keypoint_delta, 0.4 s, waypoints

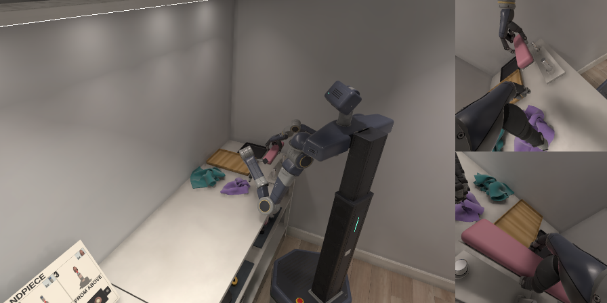R 332 1028 1761, -1 100 0, -89 -1 45, 53, tips 15 12 124, 24 80 125, 7 80 125, -10 42 56, -22 41 51. L 177 1055 1518, -1 100 0, -36 0 -93, 96, tips 15 12 123, 21 -106 124, 4 -106 125, -13 -107 122, -28 -104 102. Base. Camera 1179, 1 51 86, 100 -2 0

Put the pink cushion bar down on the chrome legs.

R533500465488500505514501492t501518498i499490499m500491498r500500500l501499501 L500500500 B500500500
